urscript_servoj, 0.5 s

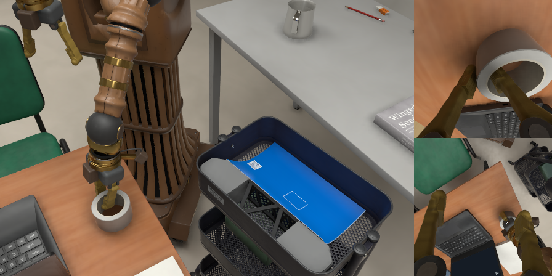R joints 121 12 79 88 120 87 -107, 431 3 1045, 0 0 -100, 0 100 0, 100. L joints 113 -6 2 71 12 -31 -38, 599 153 780, 17 -12 -98, 58 82 0, 12. Torso joints 330. Camera 1060 520 1529, -68 -18 -71, -25 97 0
servoj([2.1120, 0.2009, 1.3823, 1.5411, 2.0868, 1.5236, -1.8628]) # right
rq_move(0) # right
servoj([1.9708, -0.1123, 0.0386, 1.2363, 0.2010, -0.5380, -0.6580]) # left
rq_move(225) # left
set_torso([0.330])

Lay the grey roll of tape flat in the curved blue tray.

servoj([2.1491, -0.1061, 0.0264, 1.3351, 0.2280, -0.6195, -0.6807]) # left
rq_move(254) # left
